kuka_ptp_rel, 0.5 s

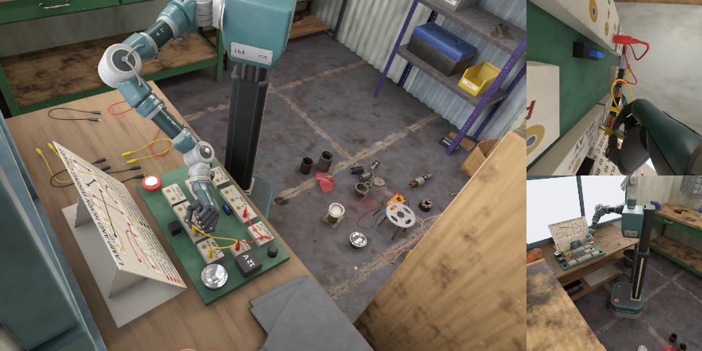R joints 81 24 -125 96 -13 -51 52, 625 -4 848, 80 -29 -53, 36 93 4, 1, tips 18 35 107, 19 56 108, 7 46 62, -10 43 55, -22 42 51. Torso joints 722. Base. Camera 1211 182 1791, -67 -3 -74, -19 97 14

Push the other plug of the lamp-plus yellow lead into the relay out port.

PTP_REL {A1 -0.24, A2 -0.35, A3 0.12, A4 -0.58, A5 0.01, A6 0.18, A7 0.03}
GRIP(0.0)
SET_thumb({thumb_x 0.9, thumb_y 4.9, thumb_z -3.0})
SET_index({index_x 0.8, index_y -4.4, index_z -3.8})
